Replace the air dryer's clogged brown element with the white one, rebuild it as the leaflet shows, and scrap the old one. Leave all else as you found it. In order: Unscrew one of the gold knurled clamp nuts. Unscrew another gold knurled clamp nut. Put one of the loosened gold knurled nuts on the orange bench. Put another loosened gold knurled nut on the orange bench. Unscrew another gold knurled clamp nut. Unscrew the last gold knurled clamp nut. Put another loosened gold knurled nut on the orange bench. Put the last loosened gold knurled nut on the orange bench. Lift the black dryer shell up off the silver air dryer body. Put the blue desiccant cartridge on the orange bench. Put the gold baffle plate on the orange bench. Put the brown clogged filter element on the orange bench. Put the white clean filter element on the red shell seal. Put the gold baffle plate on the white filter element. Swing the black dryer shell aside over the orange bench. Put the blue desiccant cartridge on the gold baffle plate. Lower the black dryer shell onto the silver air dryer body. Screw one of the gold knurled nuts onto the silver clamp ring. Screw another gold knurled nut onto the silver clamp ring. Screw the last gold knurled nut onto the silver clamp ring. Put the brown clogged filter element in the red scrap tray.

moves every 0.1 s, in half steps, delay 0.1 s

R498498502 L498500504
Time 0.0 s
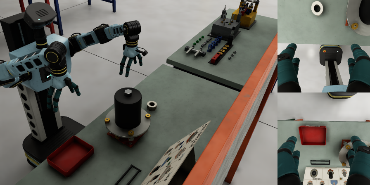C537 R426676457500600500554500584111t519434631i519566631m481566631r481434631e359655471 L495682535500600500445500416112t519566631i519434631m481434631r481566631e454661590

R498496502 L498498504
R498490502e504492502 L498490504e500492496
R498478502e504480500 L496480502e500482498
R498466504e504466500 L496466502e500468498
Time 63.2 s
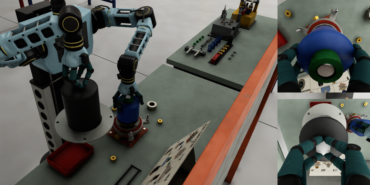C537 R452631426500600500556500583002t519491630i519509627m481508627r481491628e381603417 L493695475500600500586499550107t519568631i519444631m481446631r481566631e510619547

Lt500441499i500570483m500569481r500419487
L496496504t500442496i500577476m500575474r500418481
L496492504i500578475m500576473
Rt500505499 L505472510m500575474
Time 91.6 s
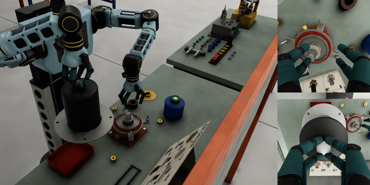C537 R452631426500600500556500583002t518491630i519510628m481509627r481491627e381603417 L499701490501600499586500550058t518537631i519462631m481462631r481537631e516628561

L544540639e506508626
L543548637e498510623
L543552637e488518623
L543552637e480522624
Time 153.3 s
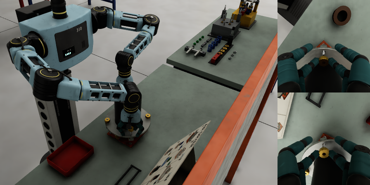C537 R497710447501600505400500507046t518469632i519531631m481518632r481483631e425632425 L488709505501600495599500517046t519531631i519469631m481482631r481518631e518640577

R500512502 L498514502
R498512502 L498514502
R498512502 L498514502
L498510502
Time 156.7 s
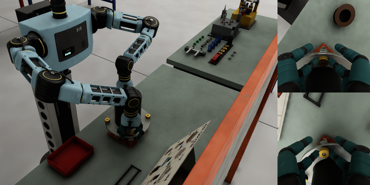C537 R497716447501600505400500507046t518469632i519531631m481518632r481483631e426635426 L488715505501600494598500517046t519531631i519469631m481481632r481517631e518643577

hold
L502504498
L504504496
hold
L503504494
L503504494
hold
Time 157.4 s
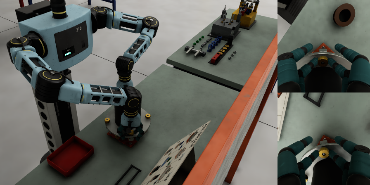C537 R497716447501600505400500507046t518469632i519531631m481518631r481483632e427635426 L488715505501600495598500517046t519531631i519469631m481480632r481516631e518643576

L504504496
hold
hold
R498500500t500506500i500495500m500499500r500501500 L502502496t500495500i500505500m500502499r500501501
R496498500 L504498498
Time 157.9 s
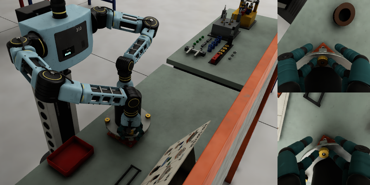C537 R497716447501600505400500507046t518469632i519531631m481518631r481482632e427635426 L488716505501600495599500517046t519531631i519469631m481480632r481515630e518643576

R486500499t500506500i500495500 L510496503t500495500i500505500
R476502496t500504499i500495500 L517492515m500503499r500499500
R472502472m500505499r500496499 L513494537t500497500i500504500m500500499r500507500
R480502451r500498498 L499496556m500503498
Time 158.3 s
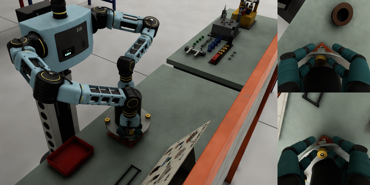C537 R496716447501600505400501507033t518476631i519525631m481518632r481476633e425635425 L490715505501600495599500517035t519526631i519474631m481472633r481516631e518643577

R510500451r500502497 L470500549t500498500m500508498
R542498470m500502500r500503498 L446500523m500509498e500504494
R547498512 L454500480m500503500e500506454
R534498547500500500500r500501500 L475500446e501504434
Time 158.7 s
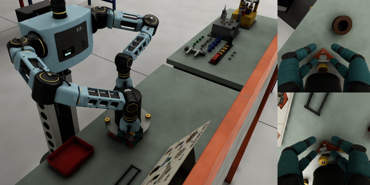C537 R497716440501600505400500507031t518477631i519524631m481523631r481476630e424636424 L486715512502600495598499518030t519523631i519477631m481478631r481523631e518643583

R518500567 L496498430m500499501
R504498568r500500501 L508496433m500499500
R479498558e502490500 L531494457r500494499
R454498532m500490498e476486480 L551496488r500491498
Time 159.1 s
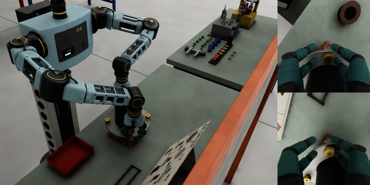C537 R500716449500600505400500507031t518477631i519524631m481530632r481477631e429636428 L485715502501600495598500518030t519523631i519477631m481477631r481529632e518643573

R448500496e465484471 L546496522r500495499
R461498465m500498500e466494473 L524498544r500499500
R475500440e470500478 L501498564
R490500427 L488500575
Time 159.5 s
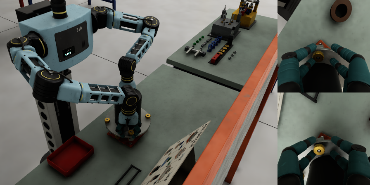C537 R494716449501600505400501507031t518477631i519523631m481522631r481472632e425634425 L491714504501600494598500518030t519523631i519477631m481470632r481522631e518642576

R517502438m500501500r500509498 L465500557m500510499
R545502466 L444502525m500511498
R551500510r500503500 L450502480m500504499
R538500545 L473502446m500501500
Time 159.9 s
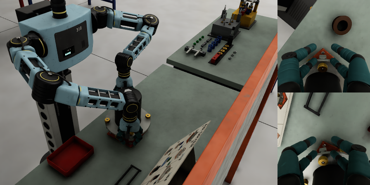C537 R497716440500600506400500507031t518477631i519523631m481523631r481477631e424635425 L486715512502600494598499518030t519523631i519477631m481478631r481523631e518642583

R520498567r500499500 L494500430m500499500
R502496568 L508500433
R477494558m500493499 L528500455m500499500r500494499
R453496534m500489498 L549500486r500491498
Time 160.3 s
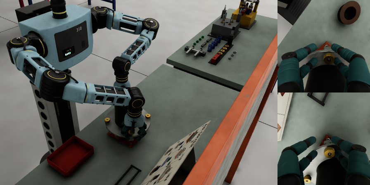C537 R500716449500600505400500507031t518477631i519523631m481531632r481477631e429636429 L485715502501600495598500518030t519523631i519477631m481478631r481529632e517644573

R450498498m500493499 L544498518
R461498467m500498500 L524496542r500499500
R477500442 L501498564
R490500429m500501500 L488500575e499492562
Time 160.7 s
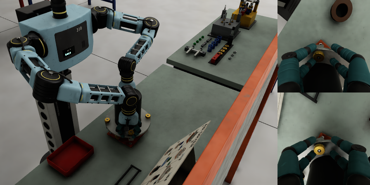C537 R494716449501600505400501507031t518477631i519523631m481522631r481472632e425634425 L491715504501600494598500518030t519523631i519477631m481472632r481523631e518643576

R517502440r500508499 L465500559m500508499e501492538
R546500468r500508499 L444500525m500510499
R549500510r500503500 L452500480m500504500
R536498545 L477500446m500501500
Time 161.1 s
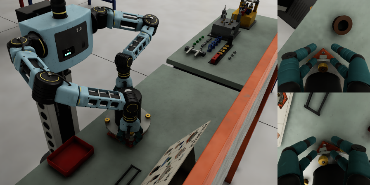C537 R497716440500600506400500507031t518477631i519523631m481523631r481477631e424636425 L486715512502600494598499518030t519523631i519477631m481477631r481523631e518642582

R520498567r500499500 L496500432m500499500
R506498570e524494520 L509498435
R479498560e502490500 L531498457r500494499
R454498532m500489499e474484478 L553500488r500491498
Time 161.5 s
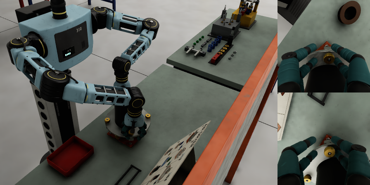C537 R501716449500600505400500507031t518477631i519523631m481531632r481477631e430636429 L485715502501600495598500518030t519523631i519477631m481477631r481529632e517644573

R449500494e463490469 L548498520
R461500463m500498500e470496474 L526498542r500498500
R477498440 L501498562
R490498429m500501500 L486500575r500501500
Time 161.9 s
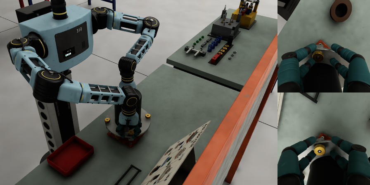C537 R495716449501600506400501507031t518477631i519523631m481522631r481473632e425634425 L491715504501600494598500518030t519523631i519477631m481470632r481522631e518643576

R517498442r500507499 L465500559m500510498
R544498468r500506499 L444500527m500512498
R547500512r500502500 L454500482m500504499
R534502545 L478502448
